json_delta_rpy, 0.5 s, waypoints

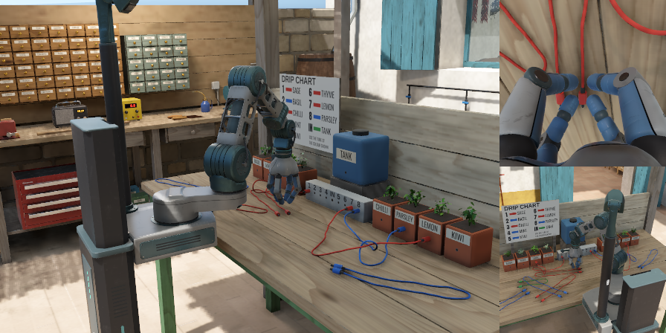R 515 100 891, -1 0 -100, 55 -83 0, 23, tips 0 -21 157, 21 0 158, 0 21 157, -21 0 157. Base. Camera -435 -1427 1466, 45 86 -24, 88 -48 -3

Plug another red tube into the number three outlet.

{"arm": {"position": {"x": 0.8, "y": 2.4, "z": -39.5}, "rotation": {"roll": 0.2, "pitch": -0.4, "yaw": 0.0}, "thumb": {"thumb_x": 0.0, "thumb_y": 0.0, "thumb_z": -0.3}, "index": {"index_x": 0.5, "index_y": 0.0, "index_z": -0.6}, "middle": {"middle_x": 0.0, "middle_y": 0.0, "middle_z": 0.4}, "ring": {"ring_x": -0.3, "ring_y": 0.0, "ring_z": 0.2}}, "base": {"forward": 0.1, "left": 0.0, "turn_left": 0.0}}
